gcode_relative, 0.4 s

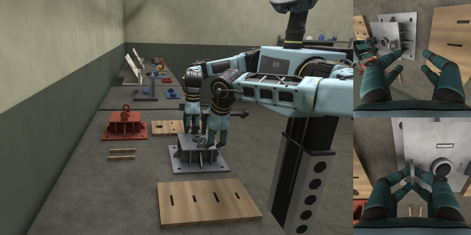R 407 -62 106, 0 1 -100, 2 100 1, 0, tips 19 -8 130, 19 7 130, -19 5 130, -19 -5 130. L 391 172 180, -1 -44 -90, 1 90 -44, 40, tips 19 28 131, 19 -28 131, -19 -28 131, -19 28 132. Base. Camera 607 815 498, -14 -93 -35, -99 14 3

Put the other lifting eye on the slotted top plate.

T1 G91 G1 X0.2 Y0.1 Z-1.1
T1 M100 (thumb) 0.0 -4.5 2.5
T1 M100 (index) 0.0 7.0 6.0
T1 M100 (middle) 0.0 6.5 5.7
T1 M100 (ring) 0.0 -6.6 5.8
T2 G91 G1 X0.0 Y0.0 Z0.0 A0.0 B0.0 C0.0 S39.5
